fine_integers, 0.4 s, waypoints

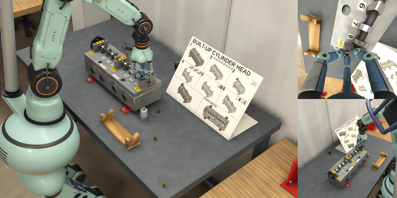R 367 -104 1010, 1 0 -100, 98 -19 1, 8, tips 0 -13 146, 10 6 146, -10 5 147. Base. Camera -476 -1208 1988, 49 61 -62, 79 -62 1
36695,-10441,100960,24133,19999,31,822,0,-1280,14598,1037,600,14591,-1041,501,14680,0,0,0

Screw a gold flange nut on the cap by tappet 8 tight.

36712,-10375,100974,30475,7439,97,0,0,-647,14279,93,98,14088,75,-3,14056,-1,9,1
